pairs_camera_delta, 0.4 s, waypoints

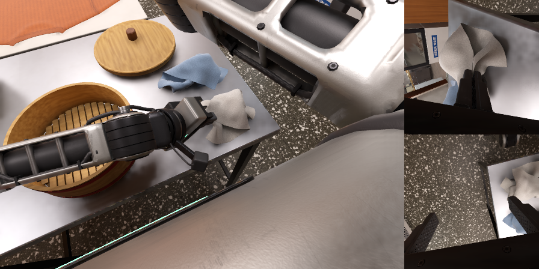R 241 -176 309, 0 47 88, -91 37 -20, 110. L 17 -37 447, 57 -19 80, -62 54 57, 2. Base. Head -25 62. Camera 1205, 0 -47 -88

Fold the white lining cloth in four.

L: position x=-2 y=-2 z=-6 grip=+3 | base forward=+0 left=+0 turn_left=+0.0
